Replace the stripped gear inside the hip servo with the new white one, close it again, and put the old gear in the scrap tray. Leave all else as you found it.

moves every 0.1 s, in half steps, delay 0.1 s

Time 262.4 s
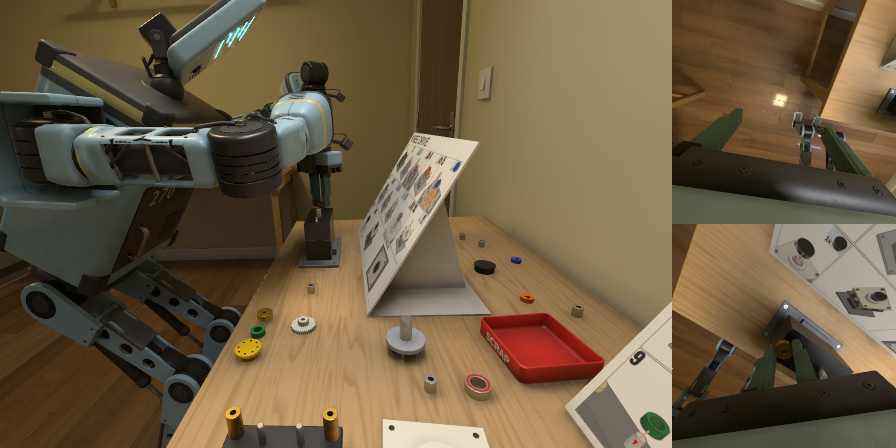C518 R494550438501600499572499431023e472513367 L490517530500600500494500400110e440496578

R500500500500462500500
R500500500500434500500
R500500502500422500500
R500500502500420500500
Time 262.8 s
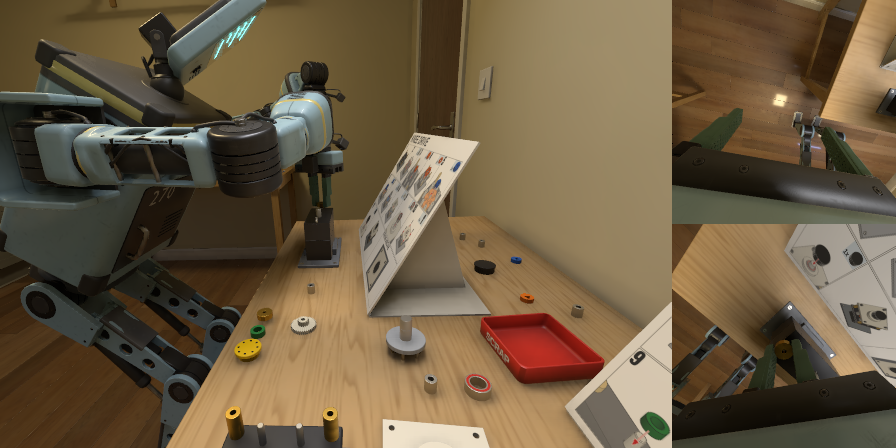C518 R494550438501600500588499453023e472512366 L490517530500600500494500400110e440496578

R500500500500420500500
R500500500498420500500
R500500500498422500500
R500500502500422500500
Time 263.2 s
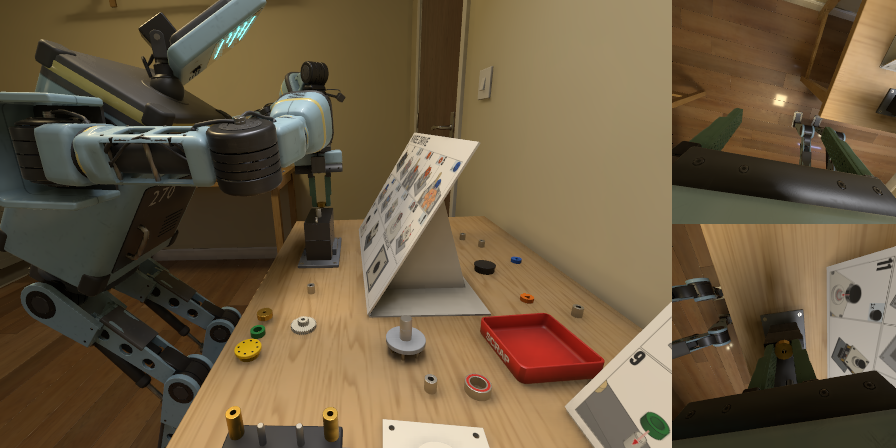C518 R494550438501600500599499511023e472512366 L490517530500600500494500400110e440496578

R500500500500420500500
R500500500500420500500
R500500500500420500500
R500500500500420500500
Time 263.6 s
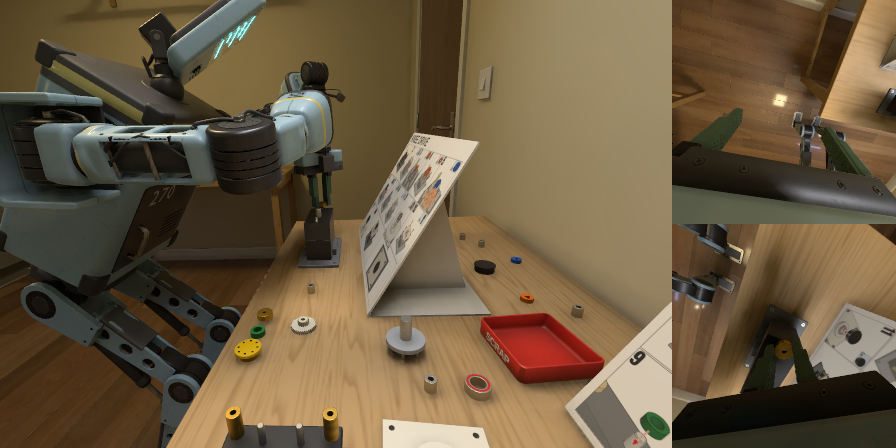C518 R494550438501600500576499565023e472511366 L490517530500600500494500400110e440496578

R500500500498422500500
R500500500498422500500
R500500500500420500500
R500500500500420500500
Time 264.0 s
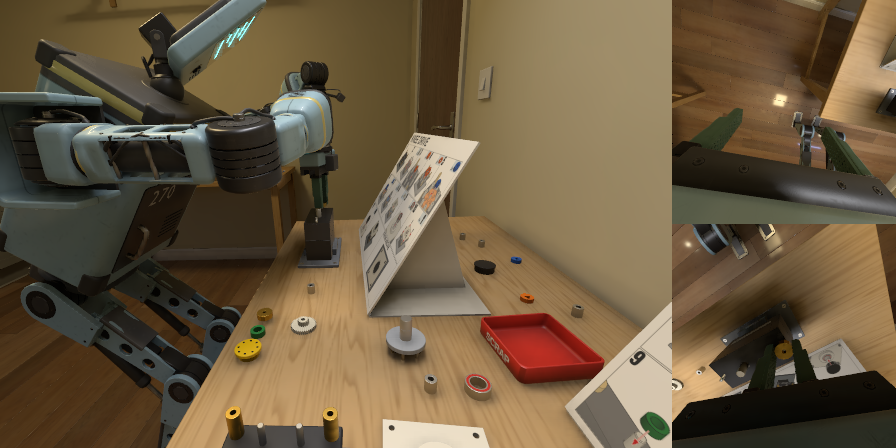C518 R494550438501600500527500596023e472511366 L490517530500600500494500400110e440496578

R500500500498420500500
R500500500498422500500
R500500500498422500500
R500500500498420500500
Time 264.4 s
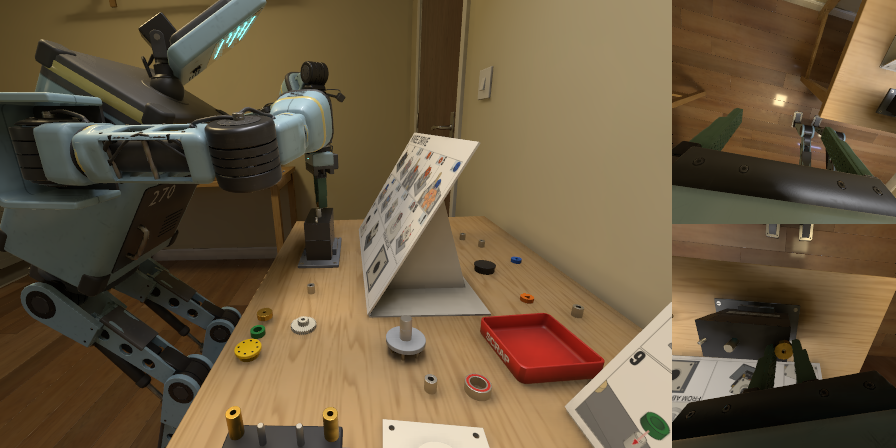C518 R494550438501600500468500595023e472511366 L490517530500600500494500400110e440496578

R500500500498430500500
R500500500498460500500
hold
hold
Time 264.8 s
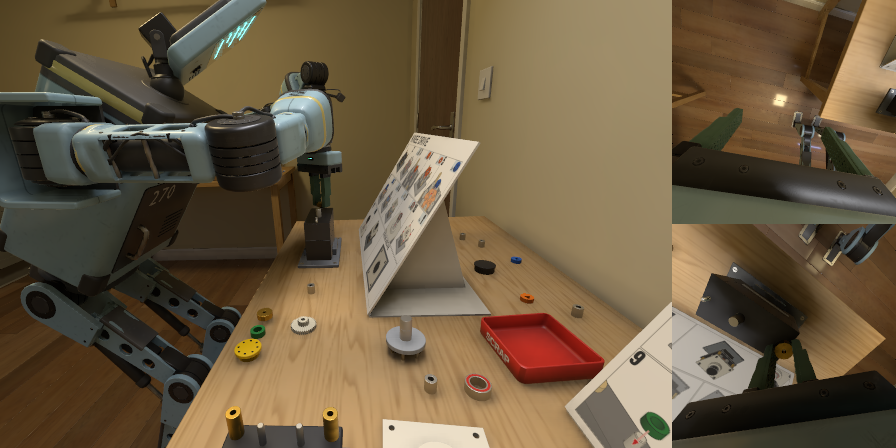C518 R494550438500600500428500570023e472510366 L490517530500600500494500400110e440496578

R500500500500500500500
hold
R500498500
Re500486498
R500496500
R500500500e500508502
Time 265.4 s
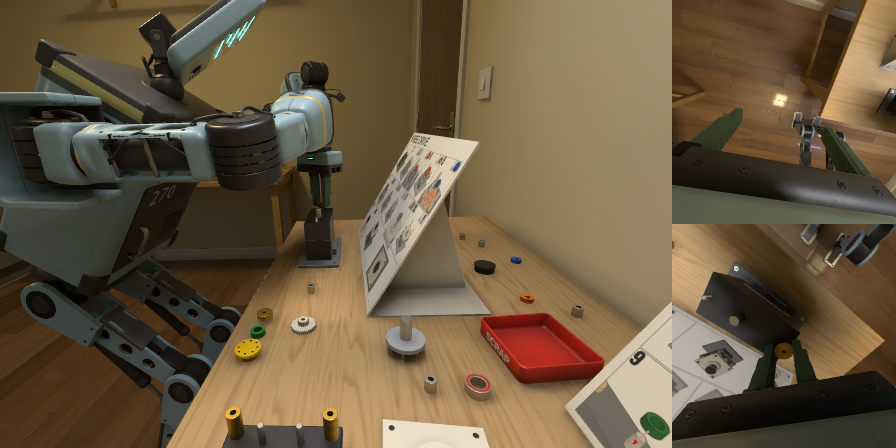C518 R494550438500600500428500569023e472509366 L490517530500600500494500400110e440496578

hold
hold
hold
hold
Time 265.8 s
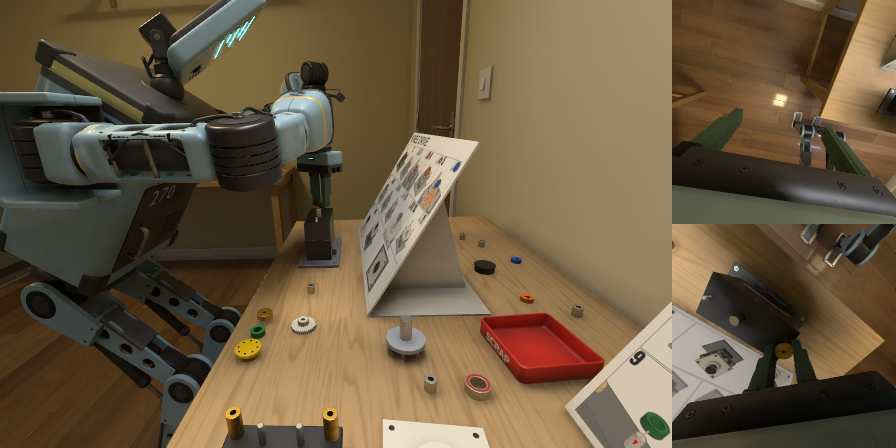C518 R494550438500600500428500569023e472510366 L490517530500600500494500400110e440496578

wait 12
R500500500500500500515
R500500500500500500513
hold
hold
hold
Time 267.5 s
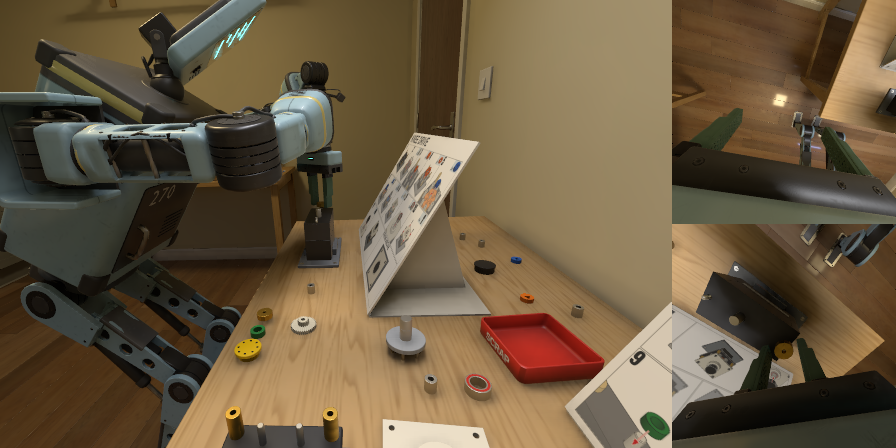C518 R494550438500600500428500569036e472510366 L490517530500600500494500400110e440496578

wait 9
R500500500500512500500
R500500500500536500500
R500500500500554500500
R500500500500560500500
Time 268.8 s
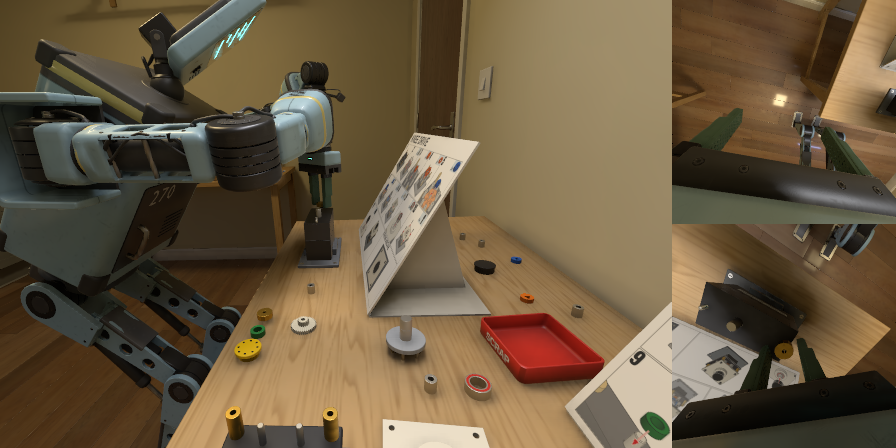C518 R494550438500600500441500581036e472510366 L490517530500600500494500400110e440496578

R500500500500562500500
R500500500500562500500
R500500500502562500500
R500500500502562500500
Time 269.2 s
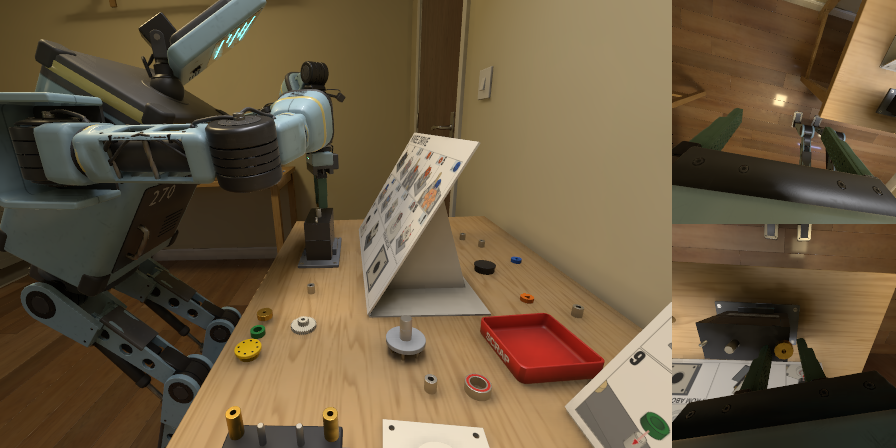C518 R494550438500600500484500599036e472511366 L490517530500600500494500400110e440496578

R500500500500562500500
R500500500500560500500
R500500500500560500500
R500500500500562500500
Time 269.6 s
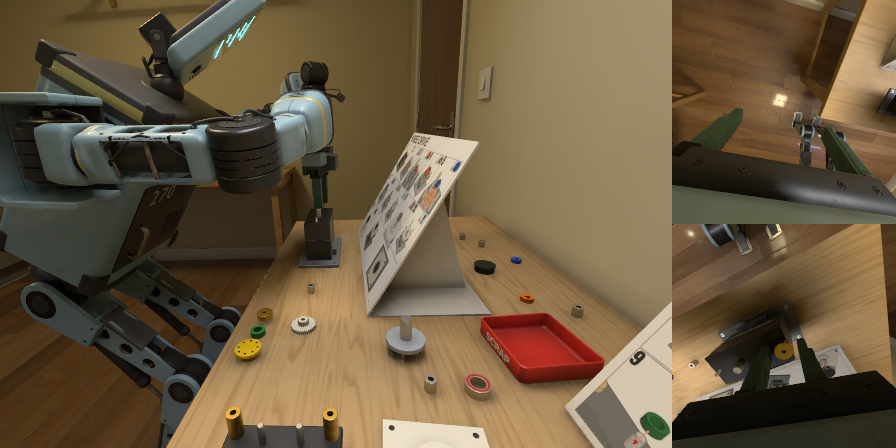C518 R494550438500600500530499596036e472511366 L490517530500600500494500400110e440496578

R500500500500562498500
R500500500500560498500
R500500498500560500500
R500500500500562500500
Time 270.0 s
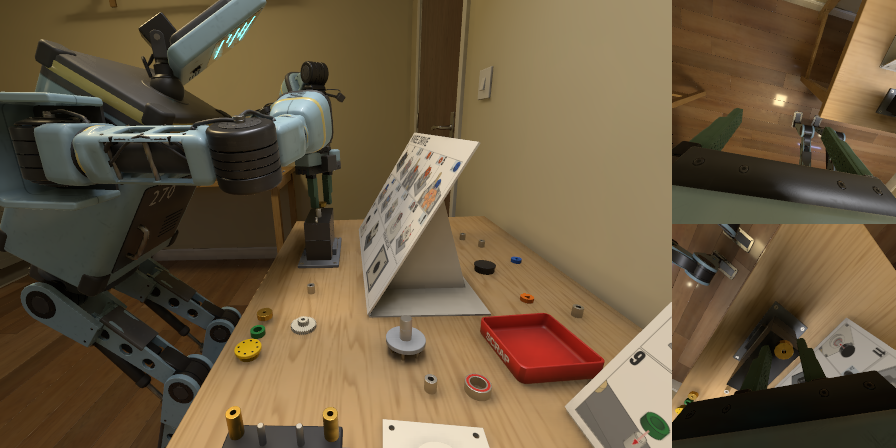C518 R494550438501600500569499572036e472511366 L490517530500600500494500400110e440496578

R500500500502562500500
R500500500502562500500
R500500500500562500500
R500500502500560500500
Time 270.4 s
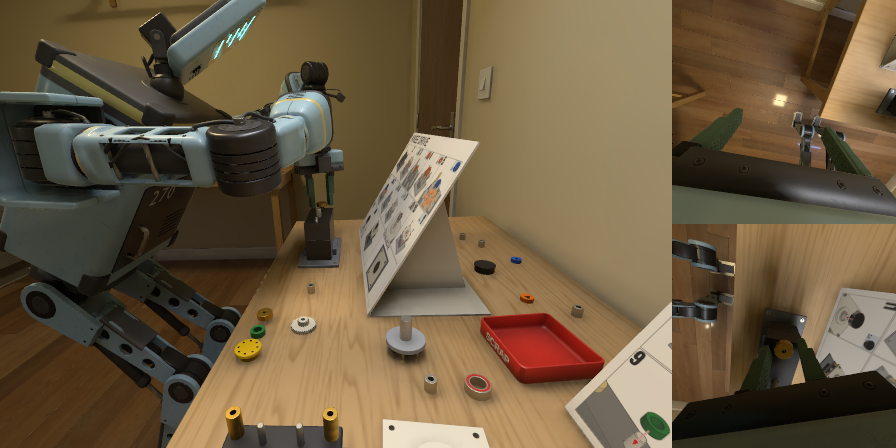C518 R494550438501600500594499533036e472512366 L490517530500600500494500400110e440496578

R500500502500560500500
R500500500500562500500
R498500500500562500500
R498500500500560500500
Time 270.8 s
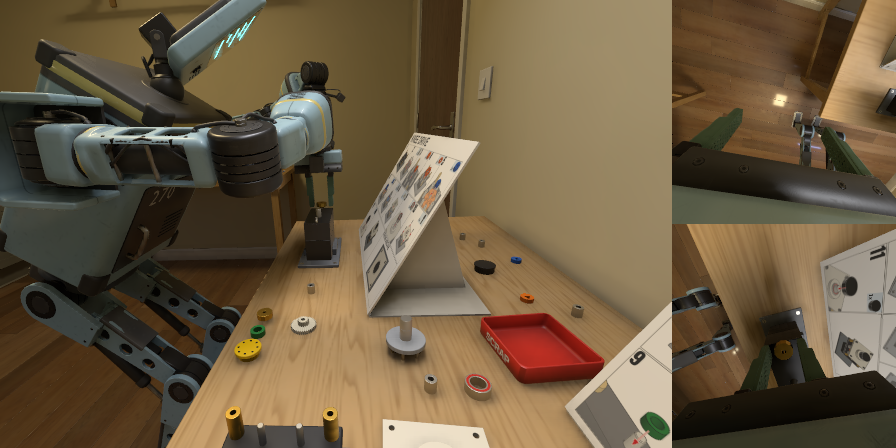C518 R494550438501600499599499487036e472512367 L490517530500600500494500400110e440496578

R500500500500560500500
R502500498500562500500
R500500498500562498500
R500500500500550498500
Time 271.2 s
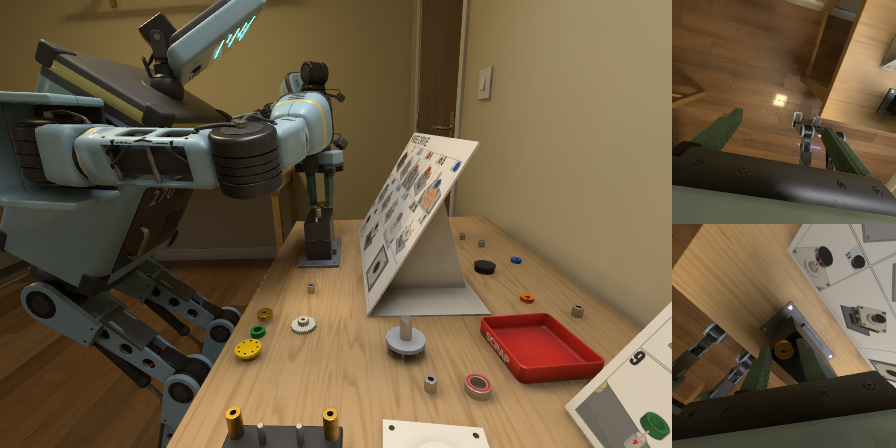C518 R494550438501600499583499444036e472513367 L490517530500600500494500400110e440496578

R500500500502526500500
hold
hold
hold
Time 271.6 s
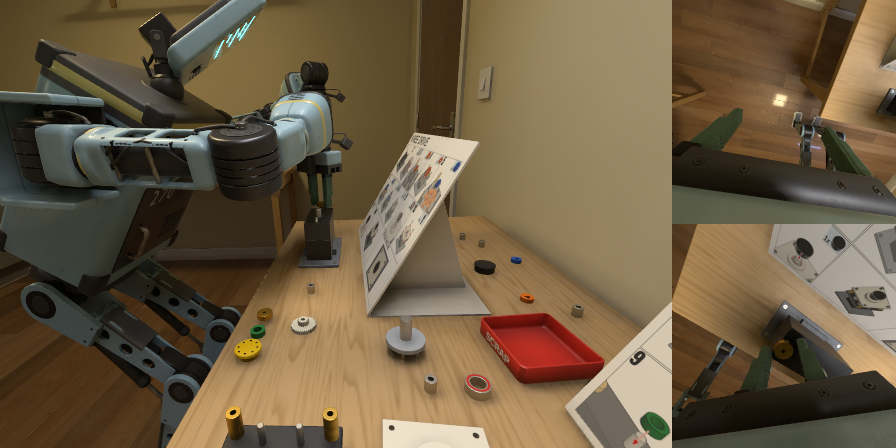C518 R494550438501600500572499431036e472514367 L490517530500600500494500400110e440496578

hold
R502500502
hold
R500500500
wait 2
R500500500500500500494
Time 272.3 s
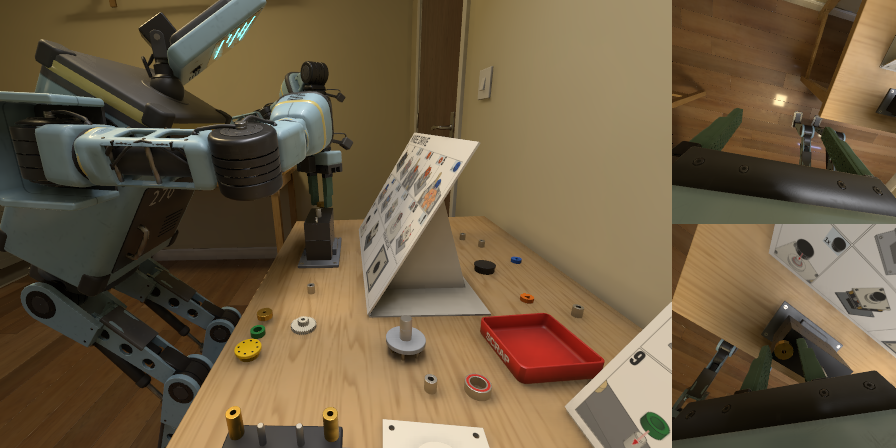C518 R494550438501600500572499431036e472514367 L490517530500600500494500400110e440496578

hold
R500500500500500500494
R500500500500500500494
R500500500500500500494
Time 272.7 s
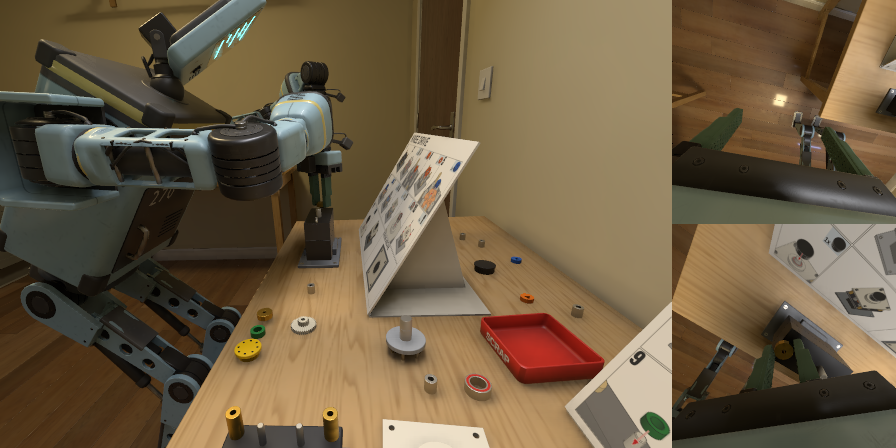C518 R494550438501600500572499431024e472514367 L490517530500600500494500400110e440496578

R500500500498500500494
hold
R500500500500500500494
hold
hold
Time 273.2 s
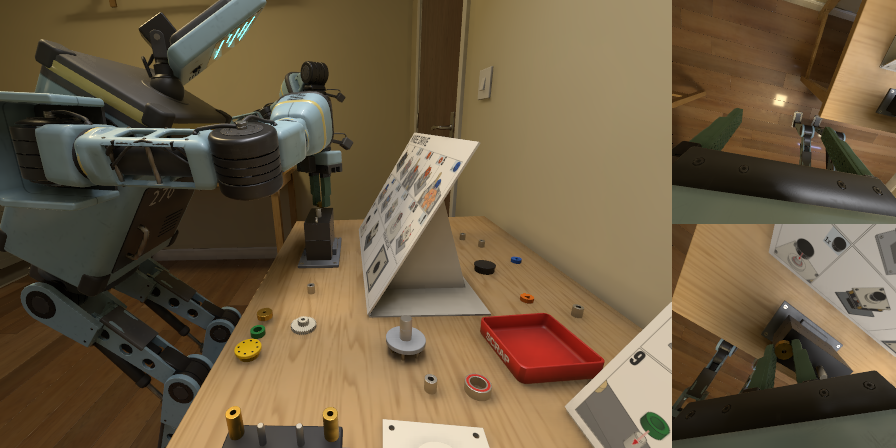C518 R494550438501600499572499431023e472513367 L490517530500600500494500400110e440496578

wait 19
R500500500500484500500
R500500500500454500500
R500500500500430500500
R500500500500422500500
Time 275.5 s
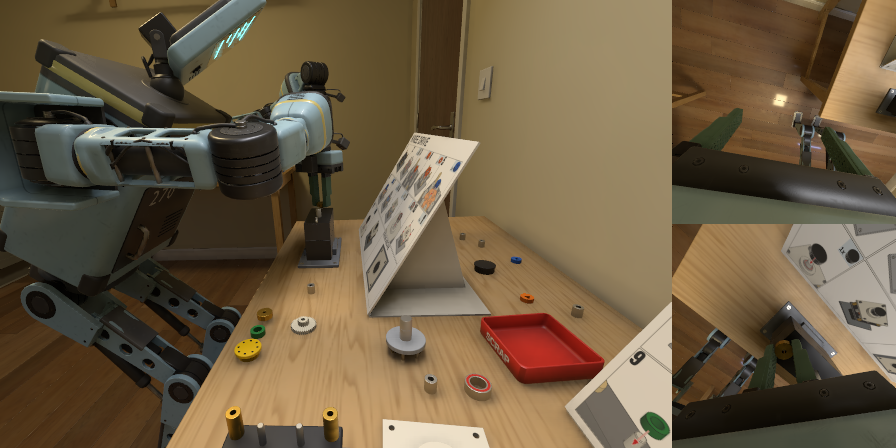C518 R494550438501600499590499456023e472513367 L490517530500600500494500400110e440496578

R500500500500420500500
R500500500500420500500
R500500500498422500500
R500500500498420500500
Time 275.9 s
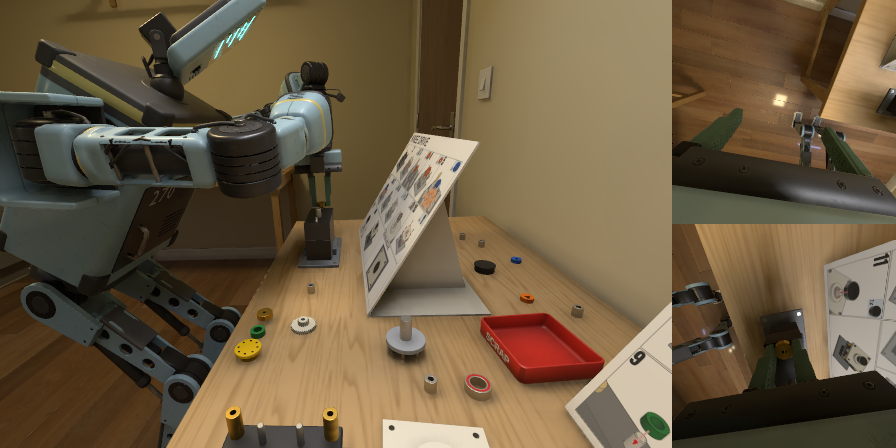C518 R494550438501600500600499506023e472513366 L489517530500600500494500400110e440496578

R500500500500420500500
R500500500500422500500
R500500500500422500500
R500500500498420500500
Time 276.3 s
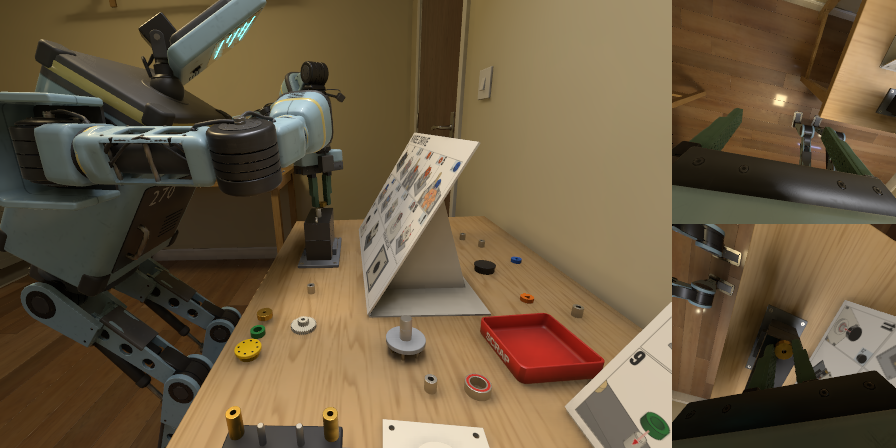C518 R494550438502600500579499561023e472512366 L490517530500600500494500400110e440496578

R500500498498420500500
R500500500500420502500
R500500500500420502500
R500500500500422500500
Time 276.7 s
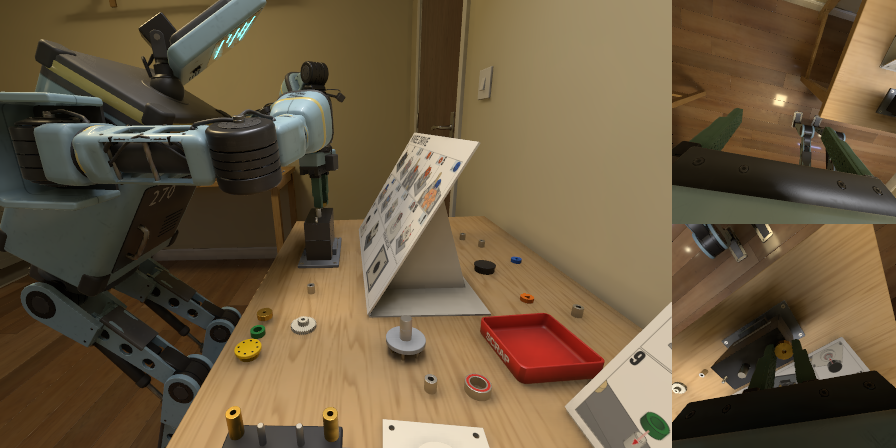C518 R494550438500600501530499595023e472511366 L490517530500600500494500400110e440496578

R500500500498422500500
R500500500498420500500
R500500500500420500500
R500500500500420500500
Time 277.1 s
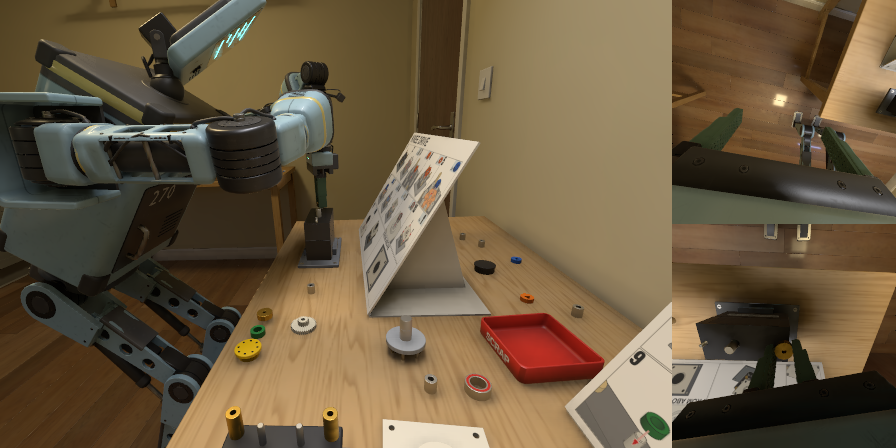C518 R494550438500600500471500596023e472511366 L490517530500600500494500400110e440496578

R500500500500422500500
R500500500500436500500
R500500500500468500500
hold
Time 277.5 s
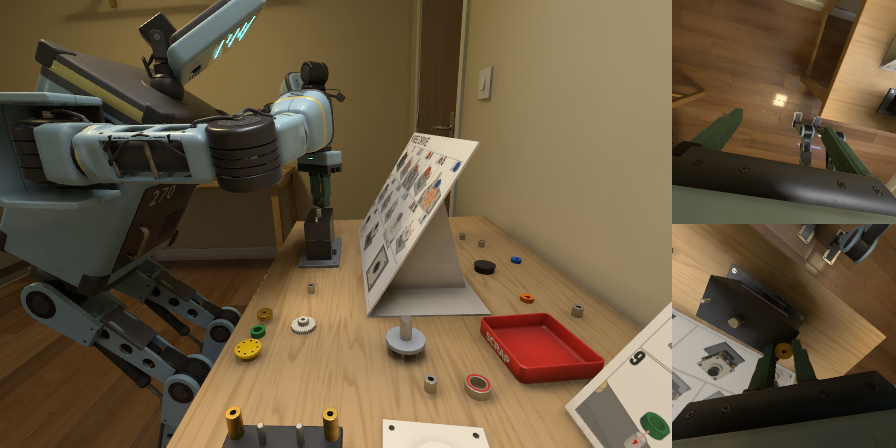C518 R494550438500600500428500570023e472511366 L490517530500600500494500400110e440496578

hold
R500500500500500500500
hold
R500498500e500490498
Re500486498
R500498500
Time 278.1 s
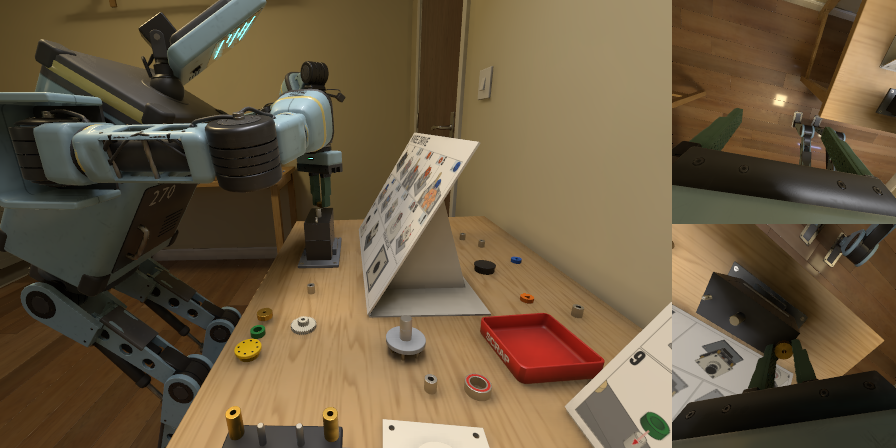C518 R494550438500600500428500569023e472510366 L490517530500600500494500400110e440496578

R500498500e500488498
Re500484498
R500498500
R500498500
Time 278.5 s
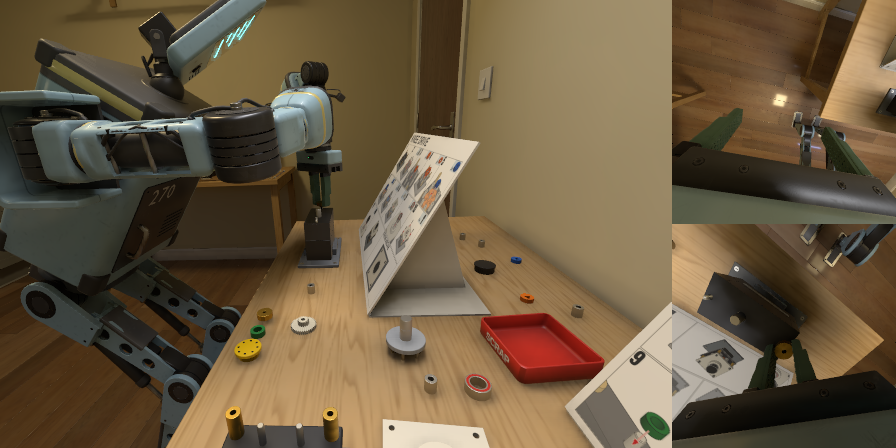C518 R494550438500600500428500569023e471507365 L490517530500600500494500400110e440496578

hold
R500498500
R500496500
hold
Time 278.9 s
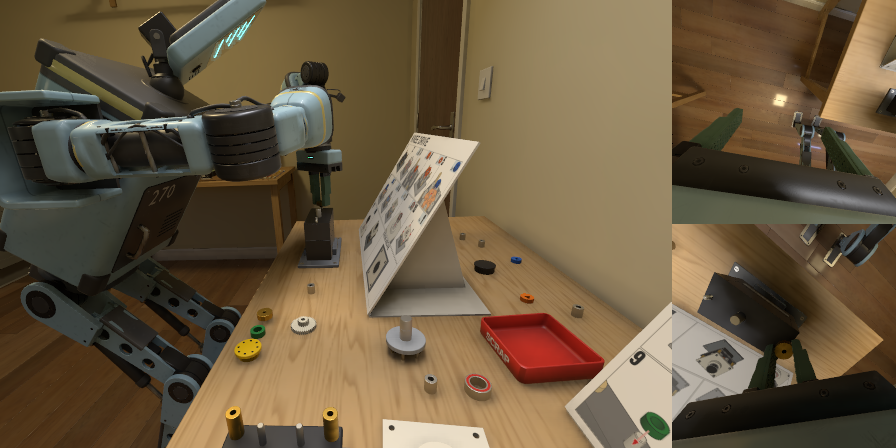C518 R494549438500600500428500569023e471507365 L490517530500600500494500400110e440496578

hold
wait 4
R500498500500504500500
R502496498500508500500
R502494498500510500500
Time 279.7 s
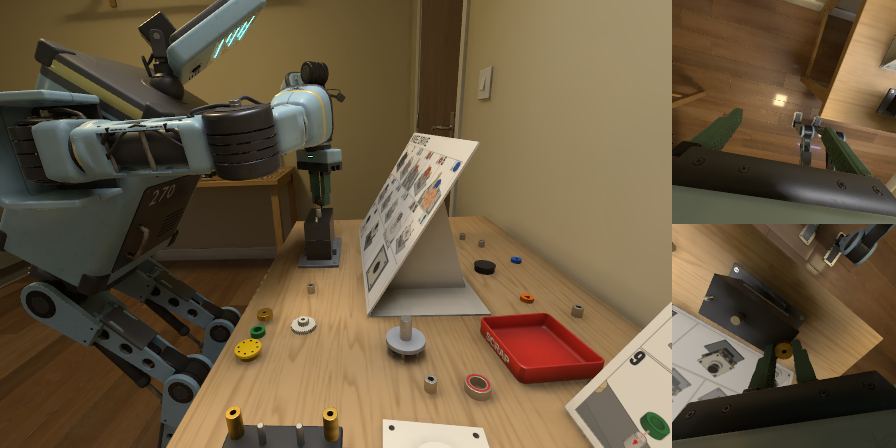C518 R494549438500600500429500571023e471507365 L490517530500600500494500400110e440496578

R500492500500512500500
R500490500500514500500
R500490502500514500500
R500490500500516500500
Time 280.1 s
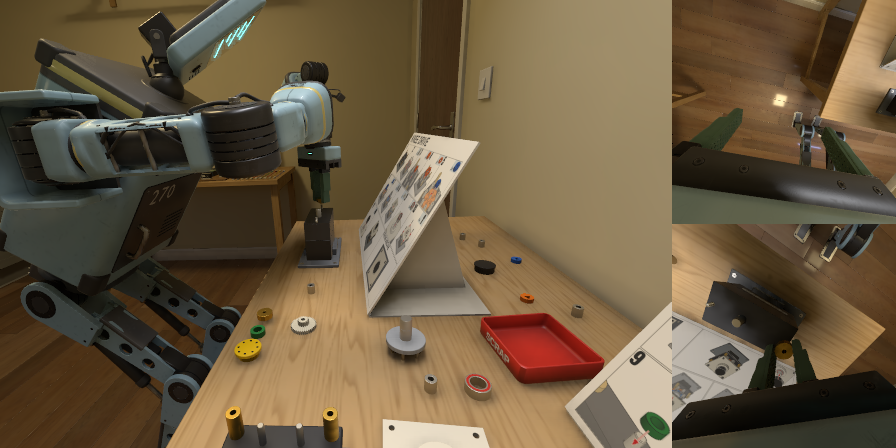C518 R494547438500600500436500577023e471506365 L490517530500600500494500400110e440496578

R500488500500518500500
R501488504500520500500
R501490508500522500500
R500494512500522500500
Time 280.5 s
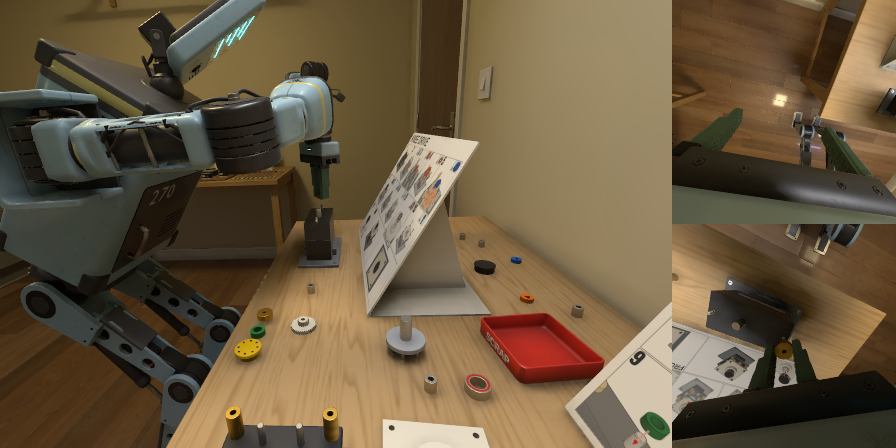C518 R494545439500600500448500585023e472504366 L490517530500600500494500400110e440496578

R501496516500524500500
R503498516500526500500
R505500515500526500500
R505500515500526500500
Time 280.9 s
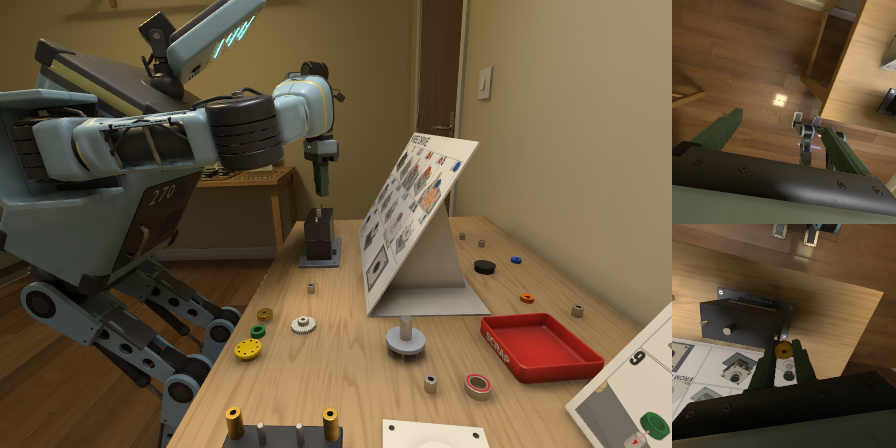C518 R495544442500600500465500594023e472503369 L490517530500600500494500400110e440496578

R505500515500528500500
R505500517500530500500
R504500520500530500500
R504498520500532500500
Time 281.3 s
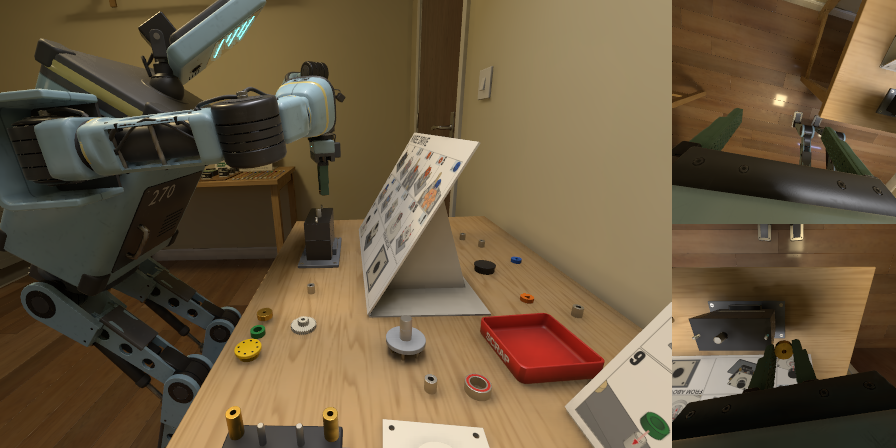C518 R496544446500600500486500599023e473503373 L490517530500600500494500400110e440496578

R506498519502532500500
R506500519502532500500
R504500520500532500500
R504502522500534500500
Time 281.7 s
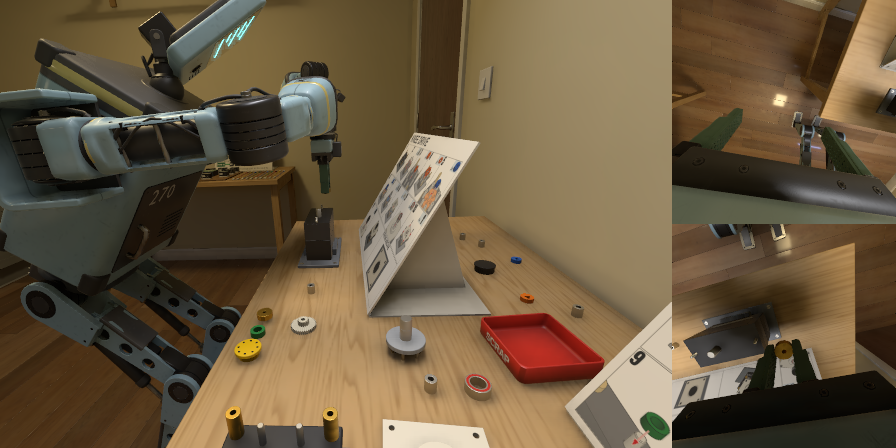C518 R497544450500600500510500599023e473503377 L490517530500600500494500400110e440496578

R506502519500534500500
R506504519500534500500
R506506521500534500500
R506508519500536500500
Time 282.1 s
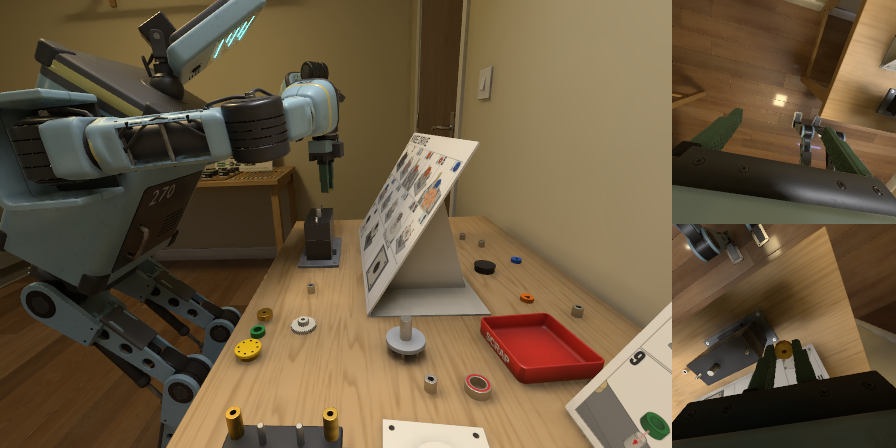C518 R498545454500600500536500593023e473503382 L490517530500600500494500400110e440496578

R503512518500536498500
R503514516500536498500
R503518514500534500500
R504520509502534500500
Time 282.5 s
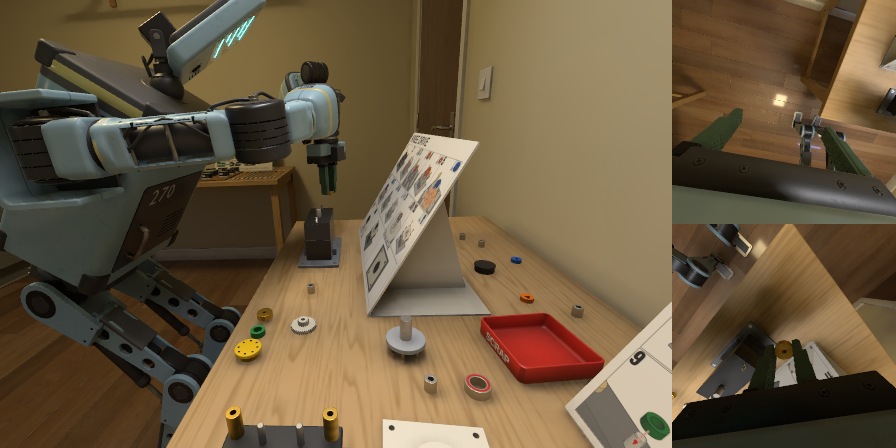C518 R498547458500600500560500580023e473503386 L490517530500600500494500400110e440496578

R501520508502536500500
R501520506500536500500
R499522504500534500500
R498522502500534500500
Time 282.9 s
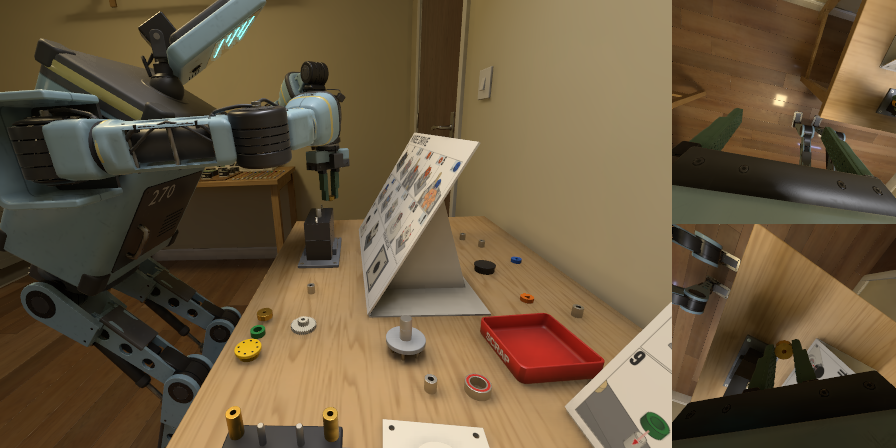C518 R499552460500600500579500561023e473506387 L490517530500600500494500400110e440496578

R500520500500534500500
R500520500500534500500
R500522500500534500500
R500522500500532500500
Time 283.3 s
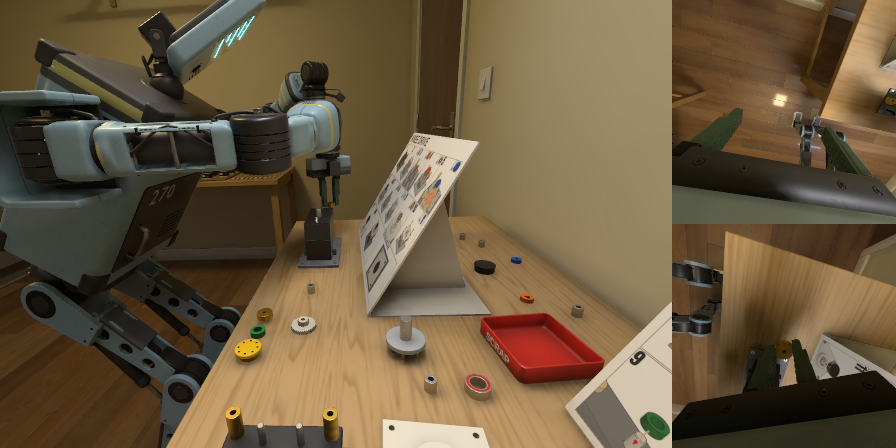C518 R499557460500600500592500539023e473508387 L490517530500600500494500400110e440496578

R502520500500532500500
R502518502500532500500
R500518502500530500500
R498518502500528500500
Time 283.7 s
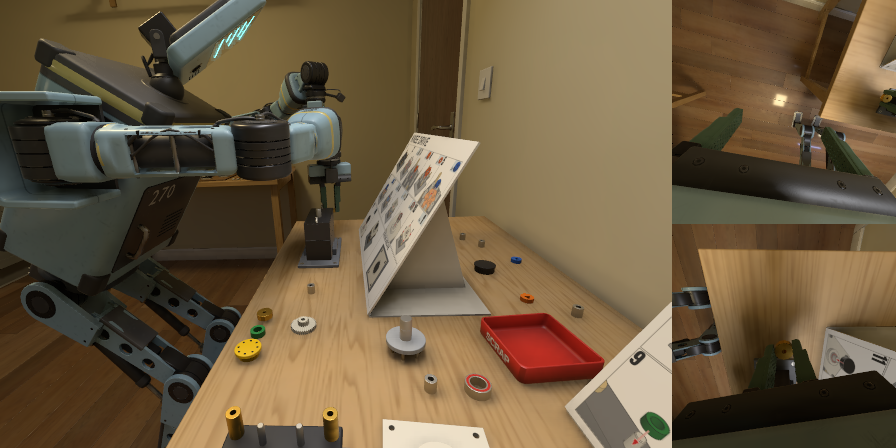C518 R499561460500600500599500516023e473511387 L490517530500600500494500400110e440496578

R498518500500528500500
R500516500500524500500
R500516500500516500500
R500516500500508500500
